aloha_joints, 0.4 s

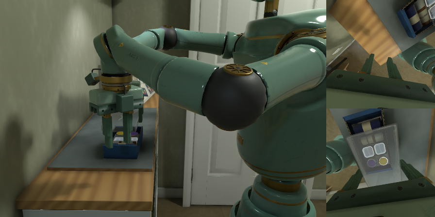R joints 109 7 -104 75 -108 96 -51, 544 -3 90, 0 0 -100, 100 -2 0, 102. L joints 88 47 -69 101 129 -129 46, 520 249 117, 0 0 -100, -79 -62 0, 37. Torso joints 253. Base. Camera 424 818 349, -1 -96 -26, -100 1 1
[1.534, 0.816, -1.200, 1.755, 2.251, -2.250, 0.800, 0.34, 1.903, 0.120, -1.811, 1.306, -1.890, 1.672, -0.897, 0.93, 0.253, 0.000, 0.000, 0.000]

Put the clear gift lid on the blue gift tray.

[1.534, 0.816, -1.200, 1.755, 2.251, -2.249, 0.799, 0.34, 1.881, 0.022, -1.805, 1.244, -1.894, 1.664, -0.855, 0.88, 0.253, 0.000, 0.000, -0.001]
